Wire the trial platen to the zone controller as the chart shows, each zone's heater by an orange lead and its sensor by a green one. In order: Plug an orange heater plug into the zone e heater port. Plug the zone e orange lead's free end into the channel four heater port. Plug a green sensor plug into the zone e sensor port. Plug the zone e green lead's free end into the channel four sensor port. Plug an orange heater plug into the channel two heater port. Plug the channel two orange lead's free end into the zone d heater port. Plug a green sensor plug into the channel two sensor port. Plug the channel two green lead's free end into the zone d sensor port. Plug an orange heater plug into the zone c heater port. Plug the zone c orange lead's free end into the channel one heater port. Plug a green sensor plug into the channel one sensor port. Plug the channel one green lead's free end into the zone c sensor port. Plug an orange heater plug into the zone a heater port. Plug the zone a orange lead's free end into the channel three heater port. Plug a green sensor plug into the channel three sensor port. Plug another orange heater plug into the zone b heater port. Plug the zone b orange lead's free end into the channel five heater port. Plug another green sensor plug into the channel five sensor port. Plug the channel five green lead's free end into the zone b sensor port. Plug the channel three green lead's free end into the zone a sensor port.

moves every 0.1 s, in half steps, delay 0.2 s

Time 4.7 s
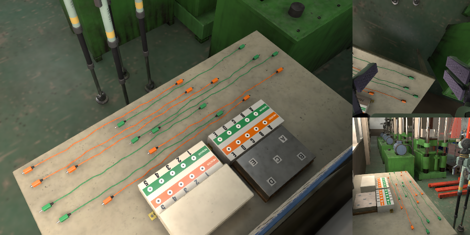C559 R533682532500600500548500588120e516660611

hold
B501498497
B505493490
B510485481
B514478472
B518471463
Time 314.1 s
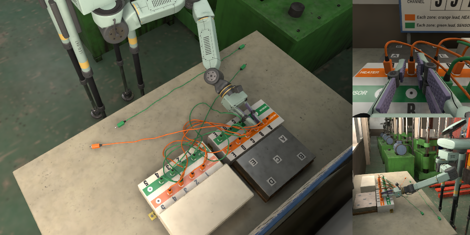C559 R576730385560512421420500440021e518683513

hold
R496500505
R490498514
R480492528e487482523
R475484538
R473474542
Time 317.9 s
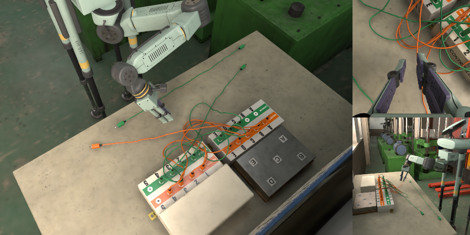C559 R489725390551585489501487401021e518667465

R403504471509496538500e490528439
R401504471507492539500e490530442
R402504469504490538500e487532446
R402506469501488538500e488534450
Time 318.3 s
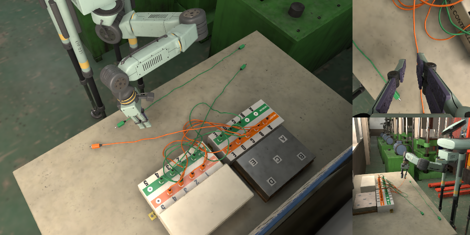C559 R468726384526596496506494400021e516671452

R406506472500484536500e488536457
R406506472497482536500e489536462
R403508471495482535500e488538465
R409510472494482531500e489534466
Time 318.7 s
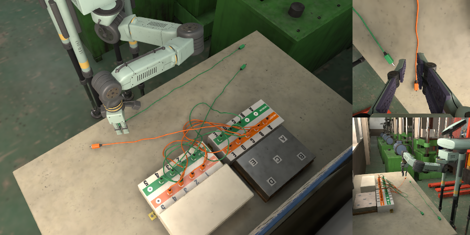C559 R448727378500600499517499401021e513677441

R420514474496486522500e484540462
R434518477497490514500e480540460
R459522486497496507500e488530475
R481518493e496514491
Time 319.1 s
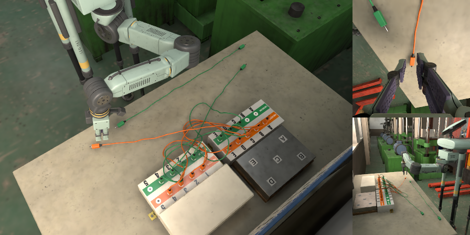C559 R429729372482598495528500404021e510684433

R494512499
hold
hold
hold
